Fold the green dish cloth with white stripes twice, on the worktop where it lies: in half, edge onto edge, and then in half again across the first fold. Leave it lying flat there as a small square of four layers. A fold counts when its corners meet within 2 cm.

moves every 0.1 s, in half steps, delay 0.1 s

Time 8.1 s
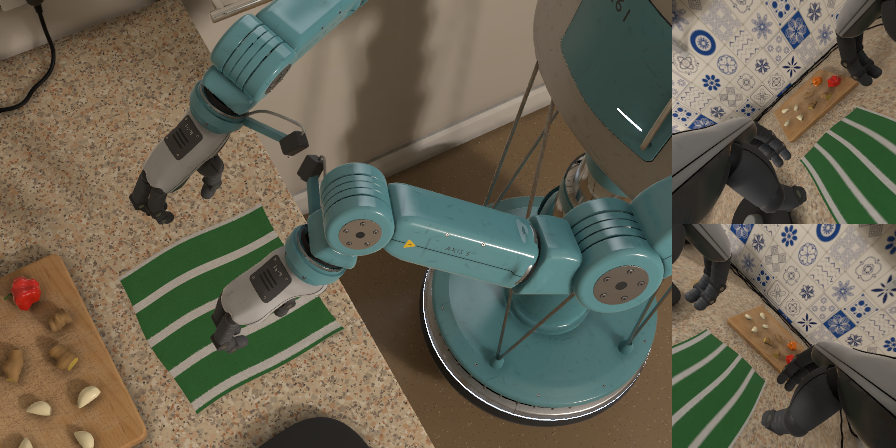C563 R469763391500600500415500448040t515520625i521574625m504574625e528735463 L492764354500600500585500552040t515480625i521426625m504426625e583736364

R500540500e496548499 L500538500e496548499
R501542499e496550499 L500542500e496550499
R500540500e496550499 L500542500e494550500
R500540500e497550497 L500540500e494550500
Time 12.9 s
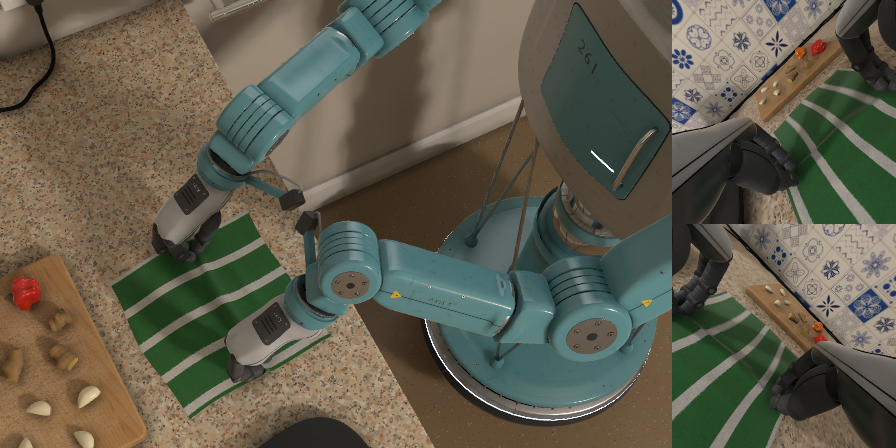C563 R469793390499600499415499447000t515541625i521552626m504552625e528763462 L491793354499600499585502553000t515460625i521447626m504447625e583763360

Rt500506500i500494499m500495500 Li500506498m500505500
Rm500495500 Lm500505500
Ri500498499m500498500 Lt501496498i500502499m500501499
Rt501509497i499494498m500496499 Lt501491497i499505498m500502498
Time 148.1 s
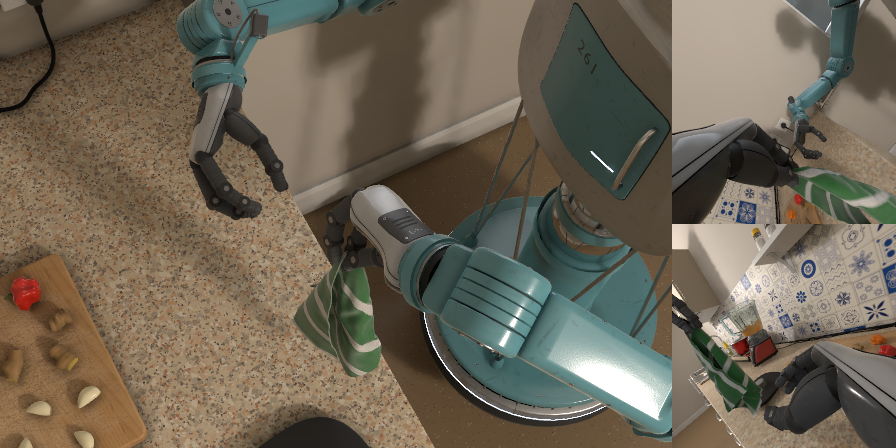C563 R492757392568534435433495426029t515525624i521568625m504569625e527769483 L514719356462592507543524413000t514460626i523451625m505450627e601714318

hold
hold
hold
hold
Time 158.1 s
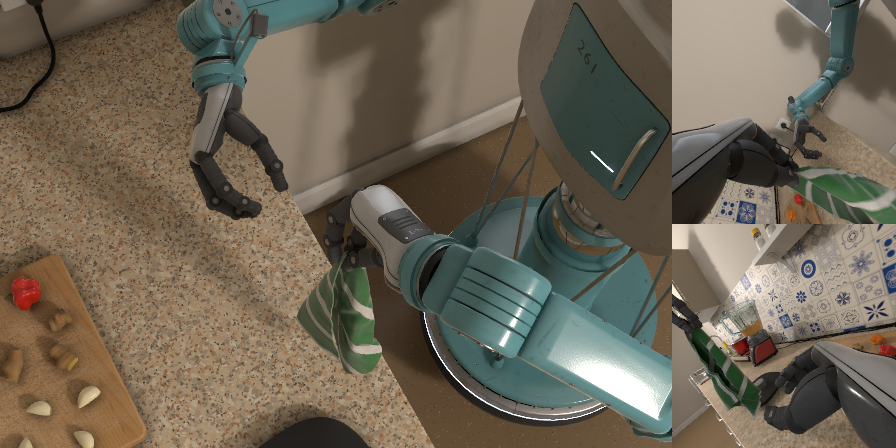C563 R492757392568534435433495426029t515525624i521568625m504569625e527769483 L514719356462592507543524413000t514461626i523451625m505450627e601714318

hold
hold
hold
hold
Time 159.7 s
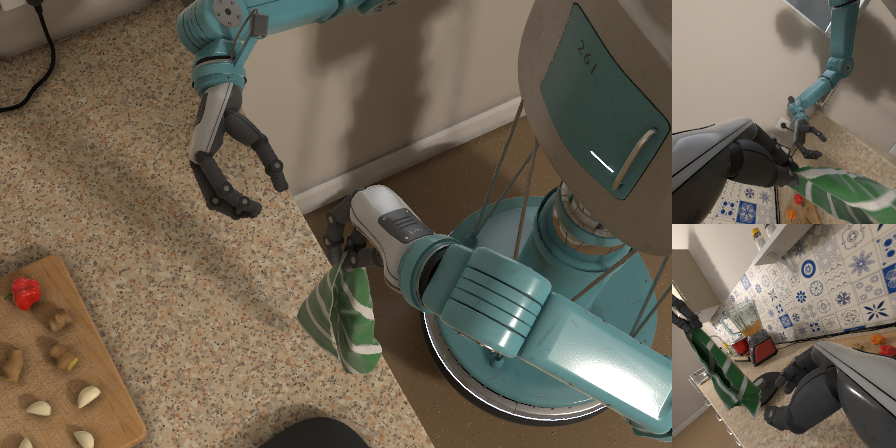C563 R492757392568534435433495426029t515525624i521568625m504569625e527769483 L514719356462592507543524413000t514461626i523451625m505450627e601714318

hold
hold
hold
hold
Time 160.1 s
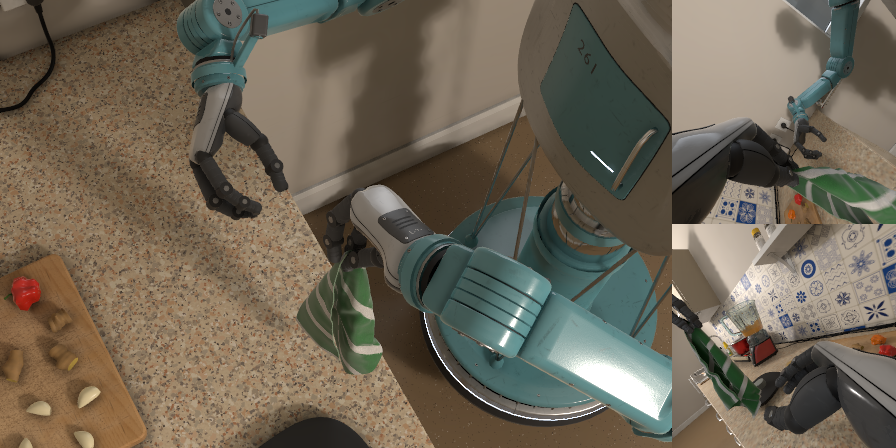C563 R492757392568534435433495426029t515525624i521568625m504569625e527769483 L514719356462592507543524413000t514461626i523451625m505450627e601714318

hold
hold
hold
hold
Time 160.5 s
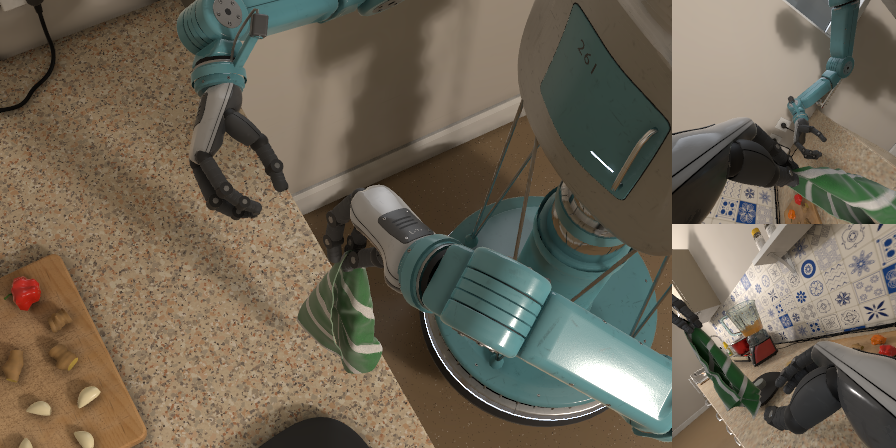C563 R492757392568534435433495426029t515525624i521568625m504569625e527769483 L514719356462592507543524413000t514461626i523451625m505450627e601714318

hold
hold
hold
hold
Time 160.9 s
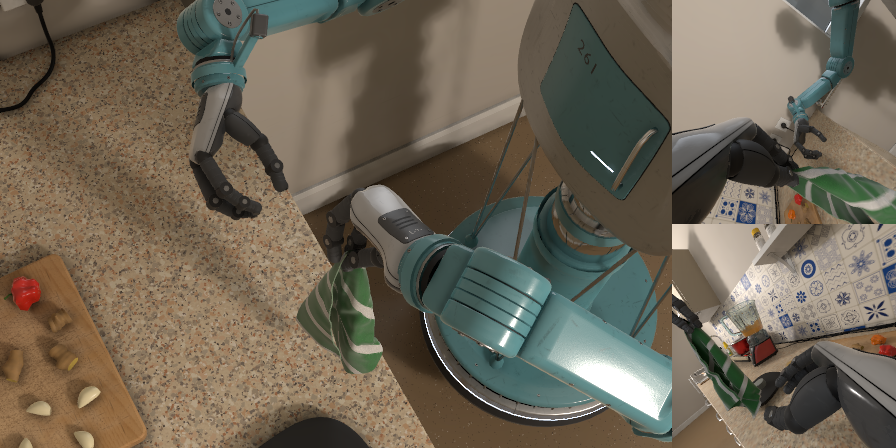C563 R492757392568534435433495426029t515525624i521568625m504569625e527769483 L514719356462592507543524413000t514461626i523451625m505450627e601714318

hold
hold
hold
hold
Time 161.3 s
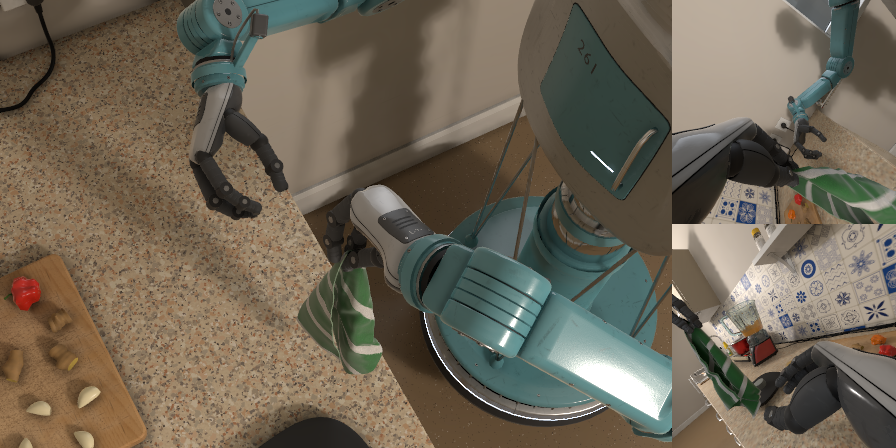C563 R492757392568534435433495426029t515525624i521568625m504569625e527769483 L514719356462592507543524413000t514461626i523451625m505450627e601714318

hold
hold
R508500486501500496500t500502500i500497500m500498500
R520502469501502490500i500499500m500499500
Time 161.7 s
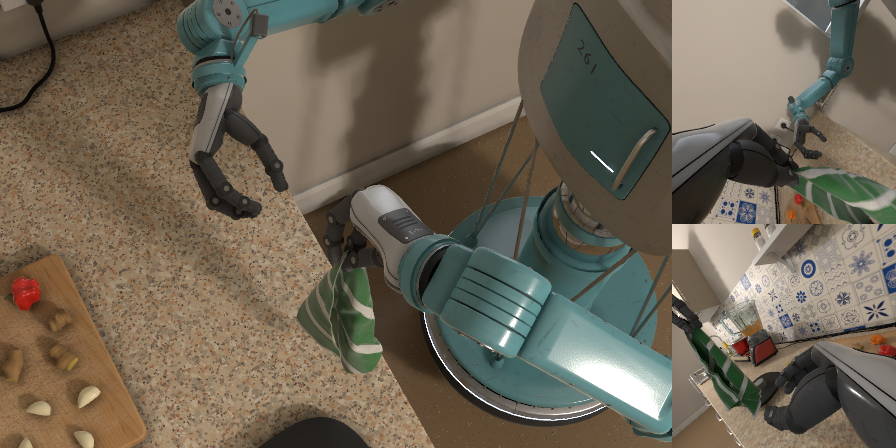C563 R493757391569533436433496426028t515525624i521568625m504569625e527769483 L514719356462592507543524413000t514461626i523451625m505450627e601714318

R531504452499502484500t500506499i500496499m500498500
R538508442499504482500t500503500i500498500m500497500
R540506435500506480500t500503499i500497499m500499499e514510475
R538506436500506480500t500500501i500500501m500498500e507502484
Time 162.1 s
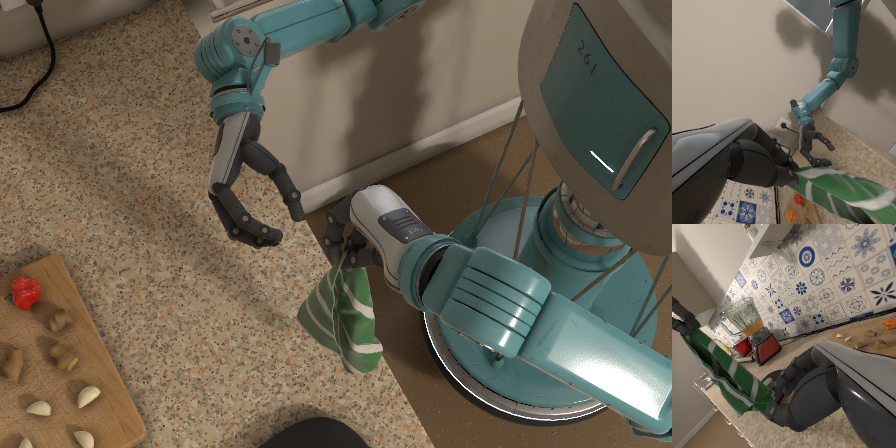C563 R501758378571523433431506428020t515530624i521564625m504566625e531771477 L514719356462592507543524413000t514461626i523451625m505450627e601714318

R531504449497504483500t500502500i500499500e504500487
R524504465499504487500t500507499i500496499m500498500e503500492
R513502482t500501500i500499500m500501500e500500497
R504500493t500497500i500501500m500499500
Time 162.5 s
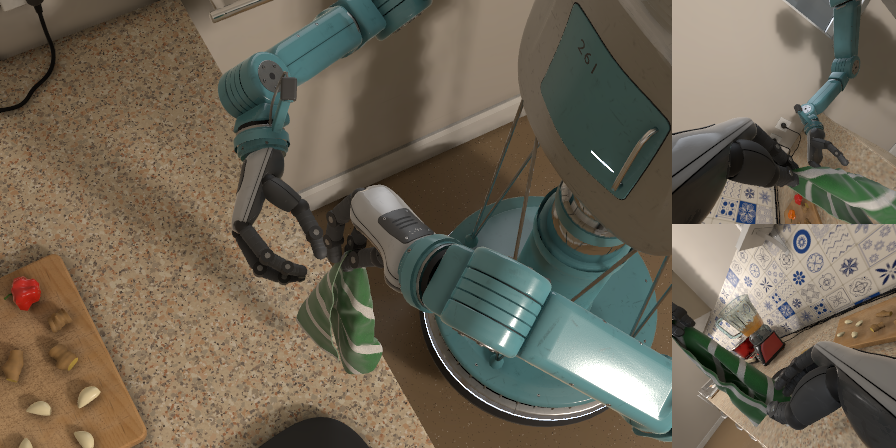C563 R505759371571517432430510430015t515534624i521562625m504565625e531771476 L514719356462592507543524413000t514461626i523451625m505450627e601714318

hold
Rm500499500
hold
hold
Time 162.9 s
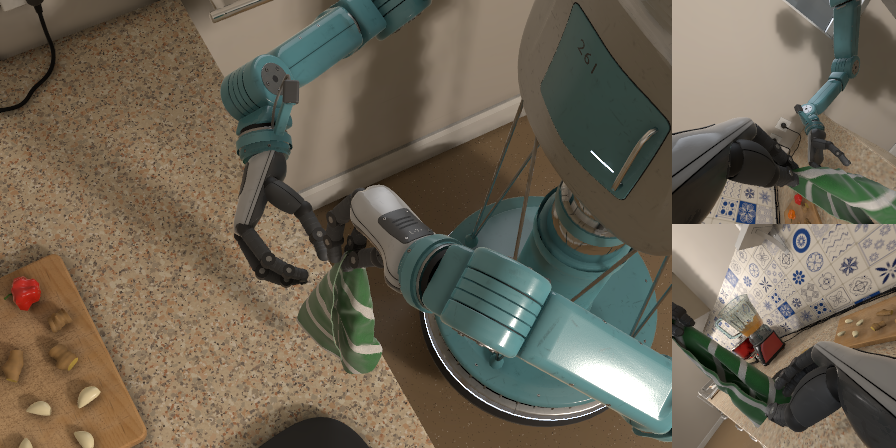C563 R505758371571518432430510430021t515529624i521564625m504564625e531771476 L514719356462592507543524413000t514461626i523451625m505450627e601714318

hold
hold
hold
hold
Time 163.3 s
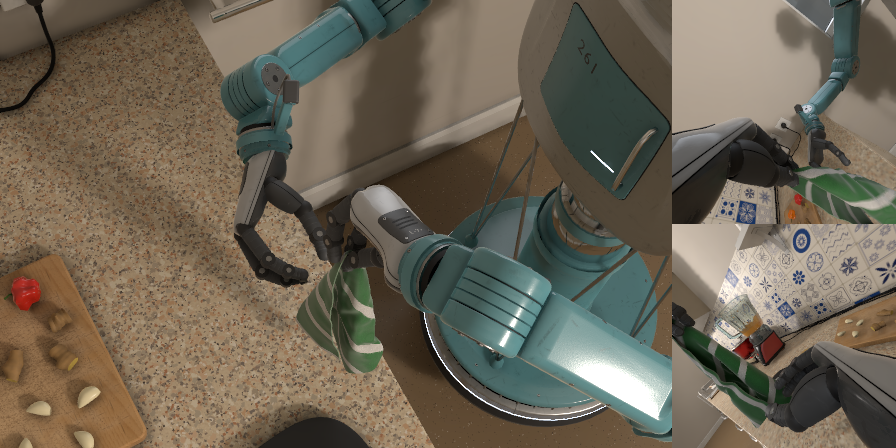C563 R505758371571518432430510430021t515529624i521564625m504564625e531771476 L514719356462592507543524413000t514461626i523451625m505450627e601714318

hold
hold
hold
hold
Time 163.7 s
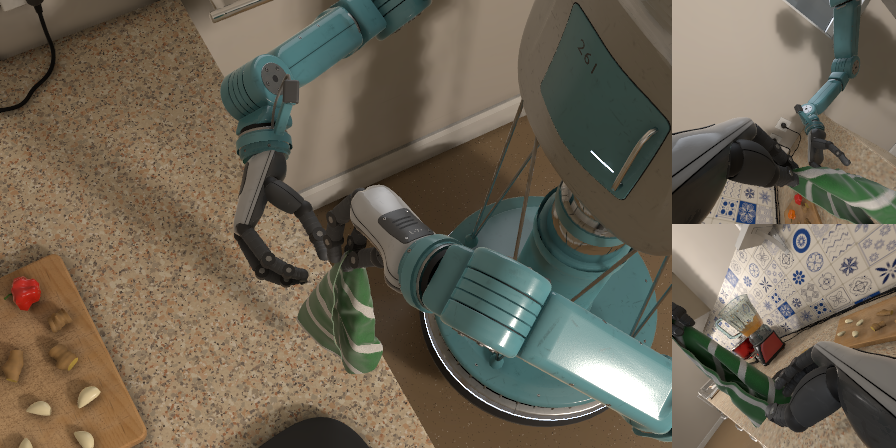C563 R505759371571518432430510430021t515529624i521564625m504564625e531771476 L514719356462592507543524413000t514461626i523451625m505450627e601714318

hold
hold
hold
hold
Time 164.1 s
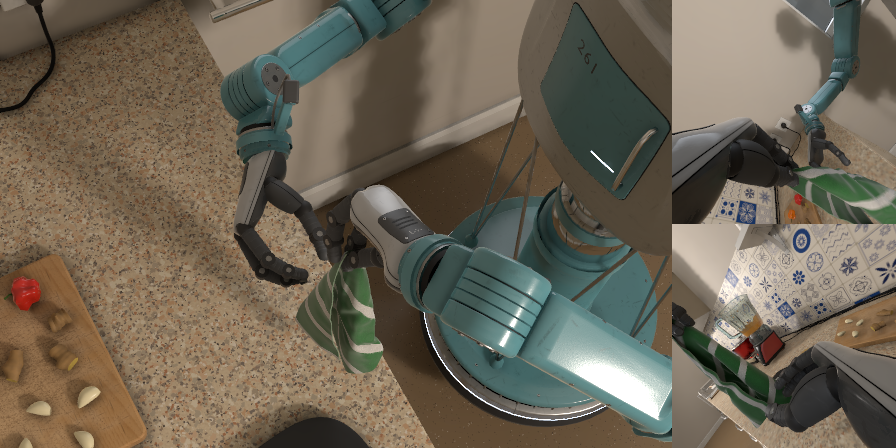C563 R505759371571518432430510430021t515529624i521564625m504564625e531771476 L514719356462592507543524413000t514461626i523451625m505450627e601714318

hold
hold
hold
hold
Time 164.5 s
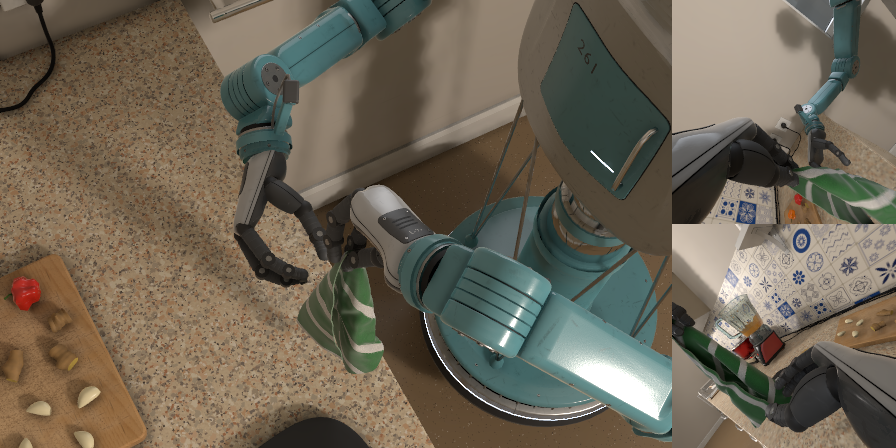C563 R505759371571518432430510430021t515529624i521564625m504564625e531771476 L514719356462592507543524413000t514461626i523451625m505450627e601714318

hold
hold
hold
hold
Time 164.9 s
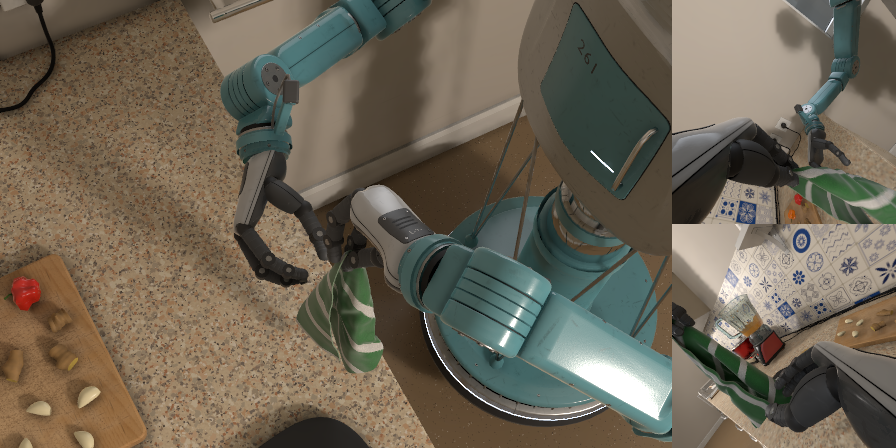C563 R505759371571518432430510430021t515529624i521564625m504564625e531771476 L514719356462592507543524413000t514461626i523451625m505450627e601714318

hold
hold
hold
hold
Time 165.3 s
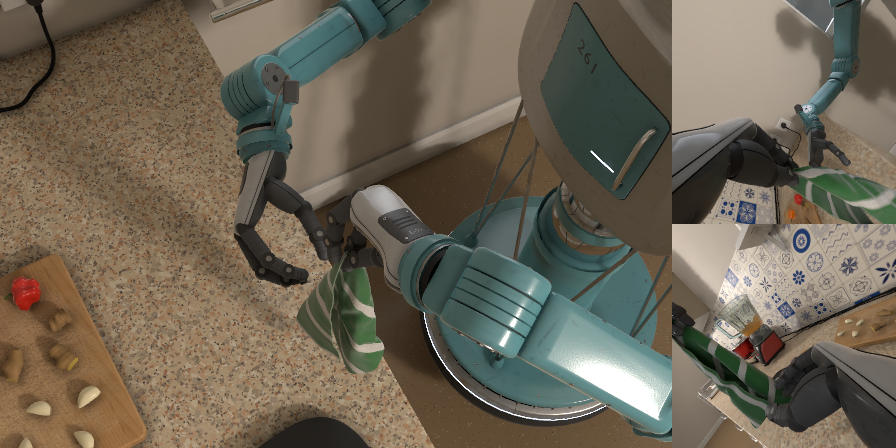C563 R505758371571518432430510430021t515529624i521564625m504564625e531771476 L514719356462592507543524413000t514461626i523451625m505450627e601714318

hold
hold
hold
hold
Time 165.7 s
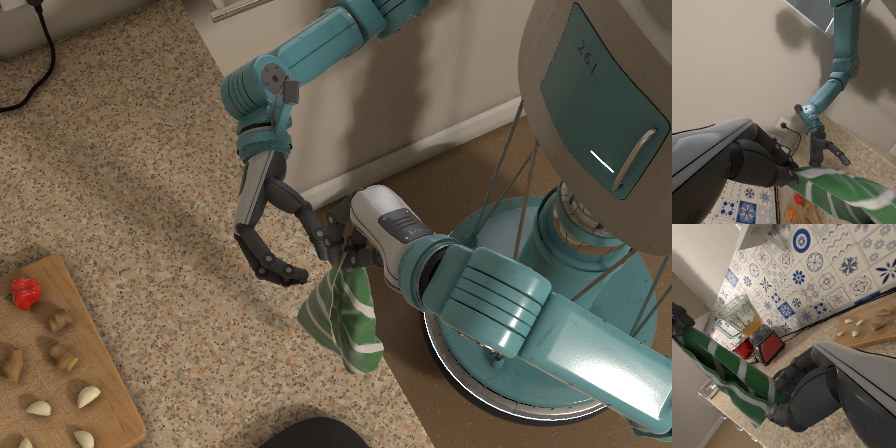C563 R505758371571518432430510430021t515529624i521564625m504564625e531771476 L514719356462592507543524413000t514461626i523451625m505450627e601714318

hold
hold
R511502497i500501500
R523502494t500504500i500498500m500499500
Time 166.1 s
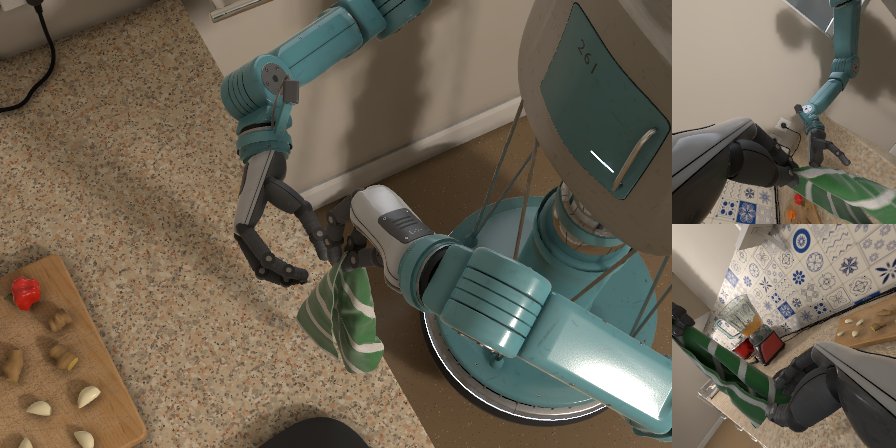C563 R506759371571518432430510430021t515529624i521564625m504564625e531771476 L514719356462592507543524413000t514461626i523451625m505450627e601714318

R525504486t500502500i500499500e503504506
R524506479t500502500e496498504
R520506480t500507498i500496499m500497499e497498500
R516504484t500501500i501500500m500500501e501500496
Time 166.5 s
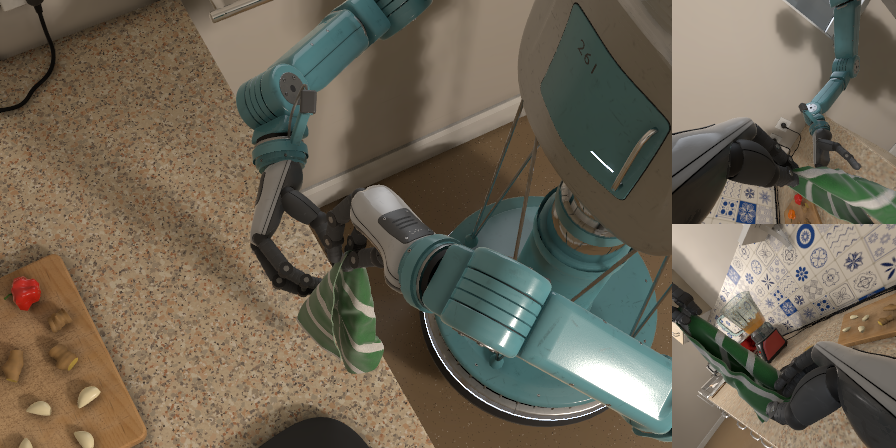C563 R511760367571518432430510430016t515532624i521563625m504563625e531772476 L514719356462592507543524413000t514461626i523451625m505450627e601714318

R510500490t500504499i500497499m500499500
Rt501507498i500495499m500498499
R500500500t500497501i500501501m500499500
Rm500501500
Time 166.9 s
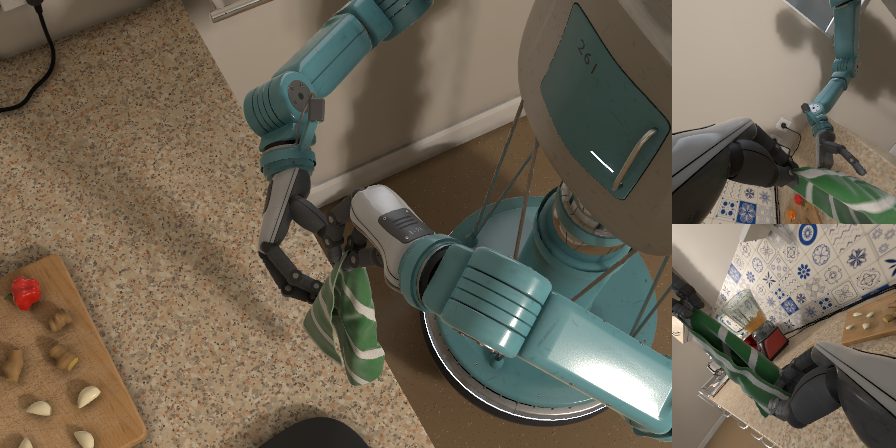C563 R513760366571518432430510430008t516537622i521559624m504561624e532772476 L514719356462592507543524413000t514461626i523451625m505450627e601714318

hold
hold
hold
hold
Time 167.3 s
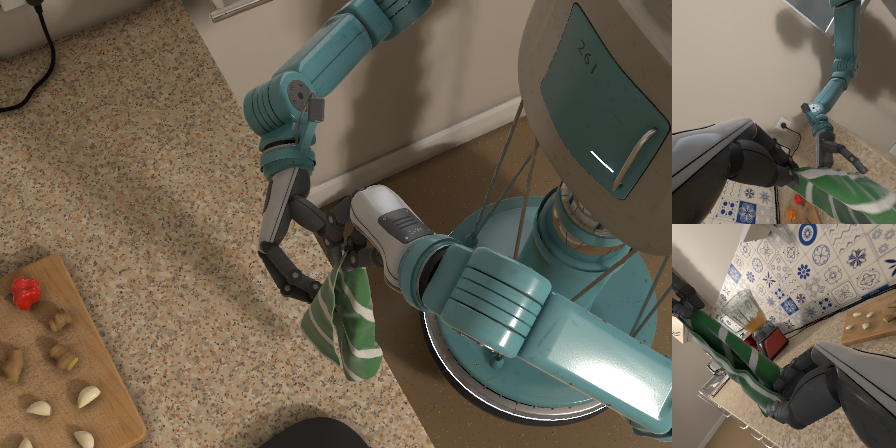C563 R512760366571518432430510430017t515531624i521563626m504563625e532772476 L514719356462592507543524413000t514461626i523451625m505450627e601714318

R503502497
R506504494t500503500i500497500m500498501
Rt500505500i500494500m500496501
R501502499t500505500m500495500
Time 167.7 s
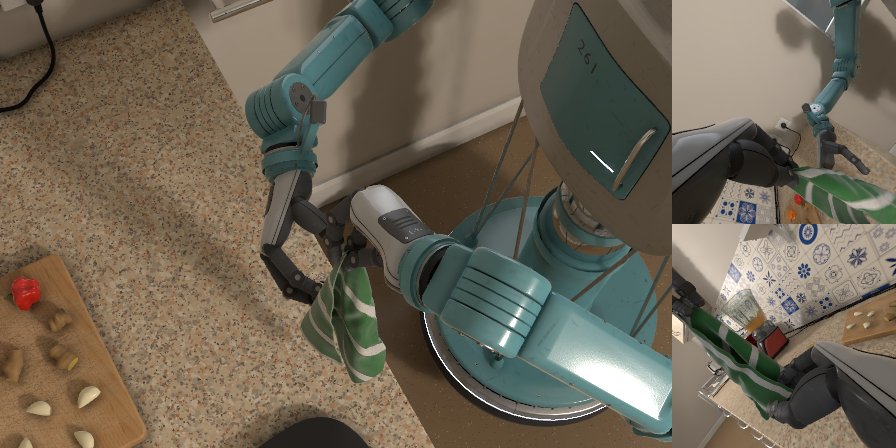C563 R513760366571518432430510430013t515533624i521560626m504561626e532772475 L514719356462592507543524413000t514461626i523451625m505450627e601714318

Rt500505500i500494500m500494500
Rt500504500i500494500m500494500
Rt500504500i500494500m500495500
Rt500504500i500493499m500494500
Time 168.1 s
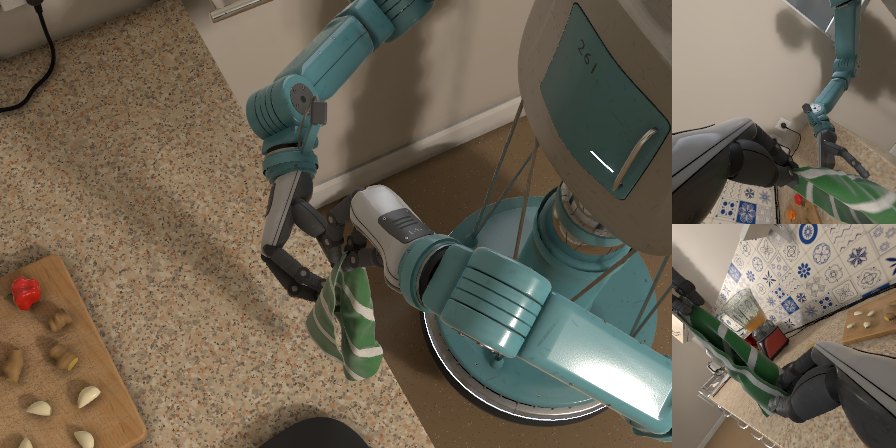C563 R513760366571518432430510430000t515538624i522553626m504554626e532772475 L514719356462592507543524413000t514461626i523451625m505450627e601714318

Rt500505500i500493498m500494499
Rt500506500m500494500
Rt500507499
Rt501508497i498494498m500498499
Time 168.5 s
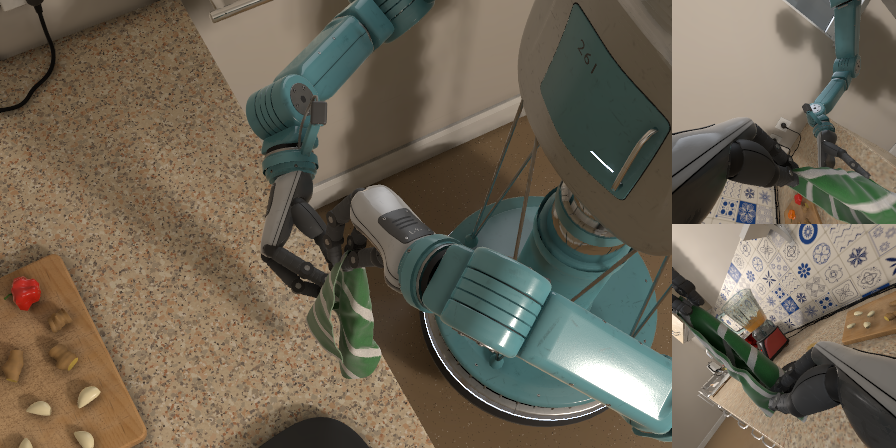C563 R513760366571518432430510430000t515539626i522551626m504550627e532772475 L514719356462592507543524413000t514461626i523451625m505450627e601714318

Rt501515495i498490496m501495497
Rt502520492i498486494m501494496
hold
hold
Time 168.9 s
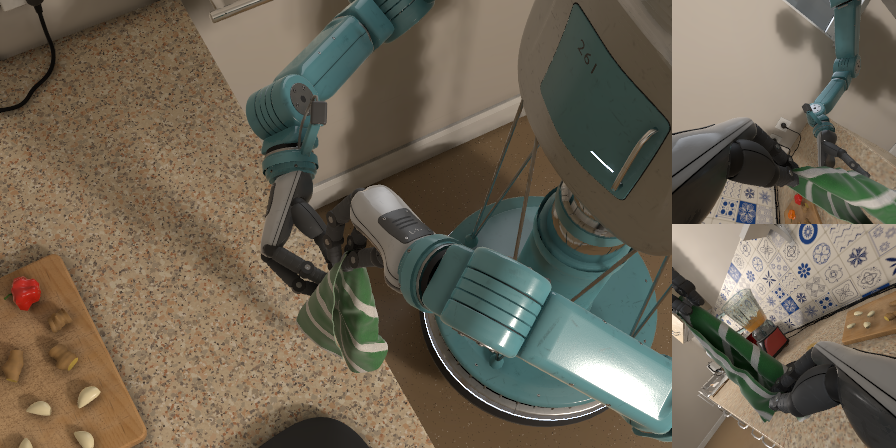C563 R513760366571518432430510430000t515540625i525549625m505549626e532772475 L514719356462592507543524413000t514461626i523451625m505450627e601714318

hold
Ri494490496
hold
Ri495489495
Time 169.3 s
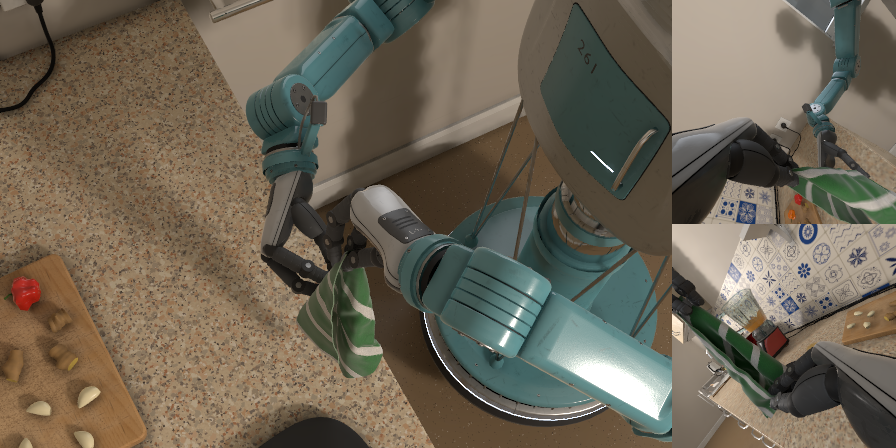C563 R513760366571518432430510430000t513541625i521549625m505549626e532772475 L514719356462592507543524413000t514461626i523451625m505450627e601714318

hold
Ri499488495
hold
hold
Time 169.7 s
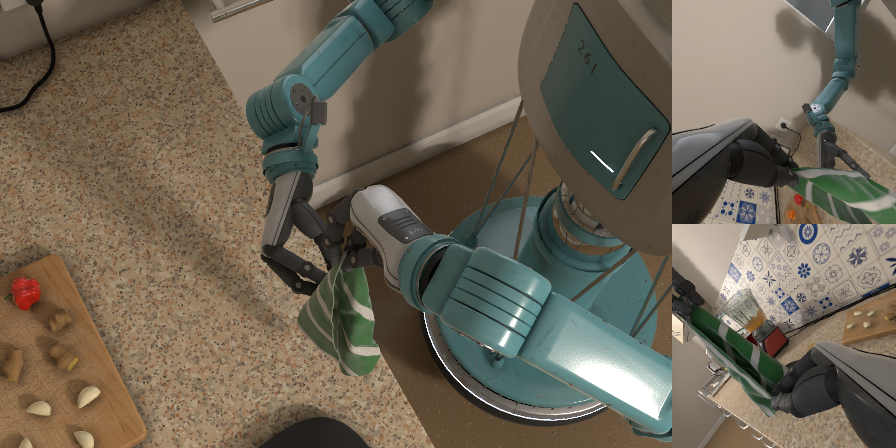C563 R513760366571518432430510430000t512541625i520549625m504549625e532772475 L514719356462592507543524413000t514461626i523451625m505450627e601714318

hold
hold
hold
hold
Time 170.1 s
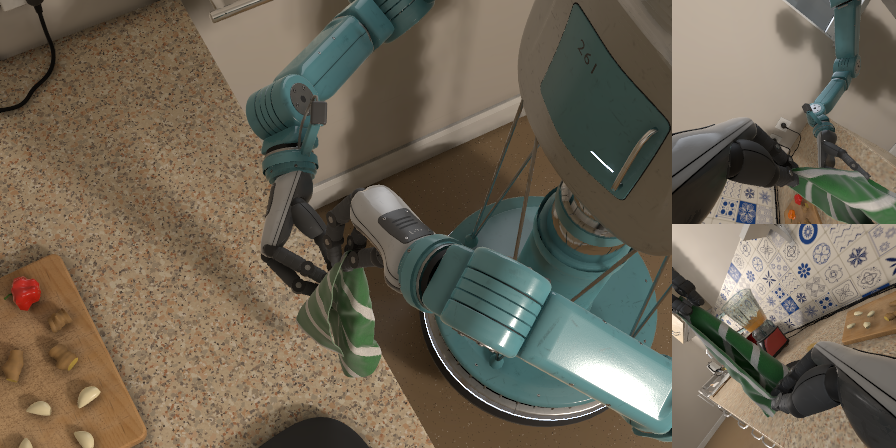C563 R513760366571518432430510430000t512540625i519549625m504549625e532772475 L514719356462592507543524413000t514461626i523451625m505450627e601714318

hold
hold
hold
hold
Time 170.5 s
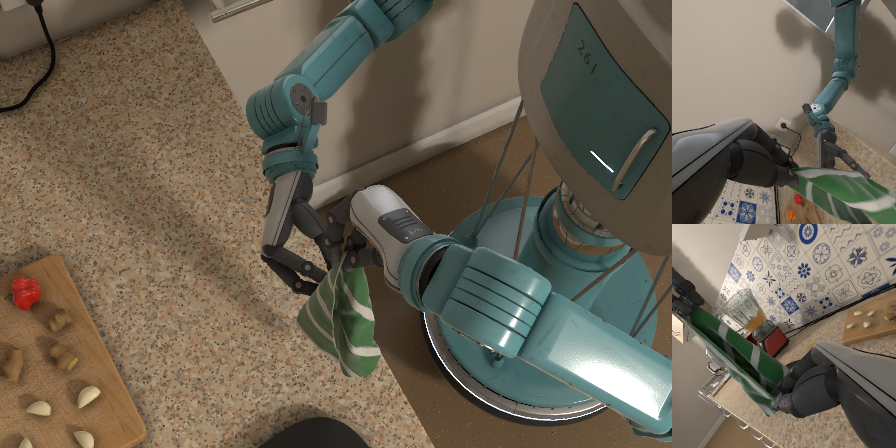C563 R513760366571518432430510430000t512540625i519549625m504549625e532772475 L514719356462592507543524413000t514461626i523451625m505450627e601714318

hold
hold
hold
hold
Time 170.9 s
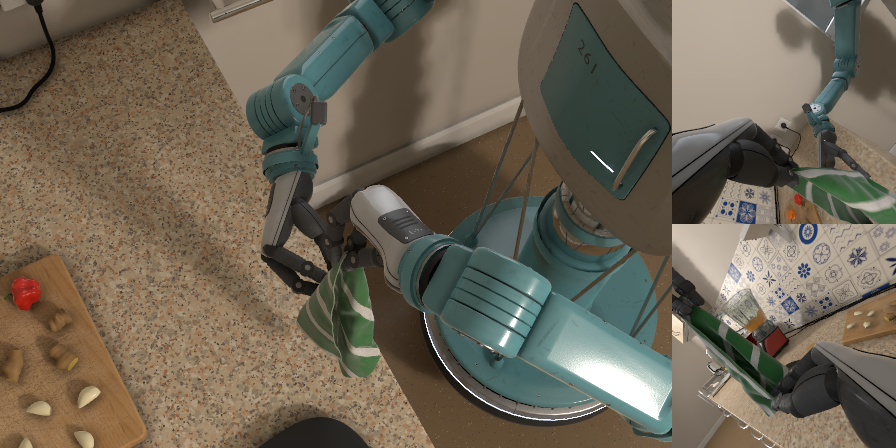C563 R513760366571518432430510430000t512540625i519549625m504549625e532772475 L514719356462592507543524413000t514461626i523451625m505450627e601714318

hold
hold
hold
hold
